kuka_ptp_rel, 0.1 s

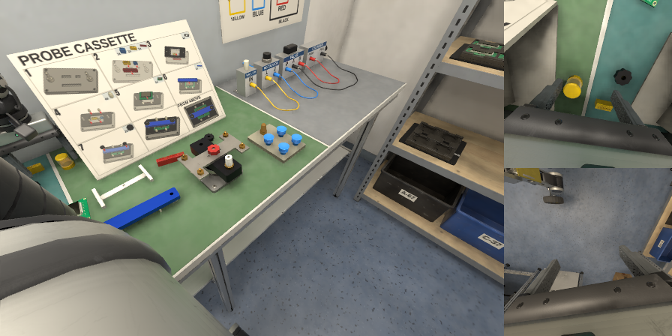R joints -5 122 8 114 -60 79 -79, 351 -370 206, 0 0 -100, 97 24 0, 110. L joints 95 118 -104 75 -90 80 -144, 122 702 29, 0 0 -100, -98 19 0, 90. Torso joints 400. Base. Head 36 46. Camera 105 48 425, 56 41 -72, 59 -80 0

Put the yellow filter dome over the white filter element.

L: PTP_REL {A1 1.33, A2 0.07, A3 -0.74, A4 -0.12, A5 -0.71, A6 0.26, A7 -0.02}
